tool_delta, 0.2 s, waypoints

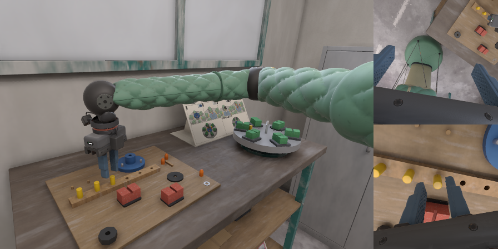R -207 331 525, 0 100 0, 36 0 93, 29. L -283 -130 250, 0 100 0, 46 0 89, 110. Camera 401, 1 33 94, 100 -4 0

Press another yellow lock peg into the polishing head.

R499501500 L500500500
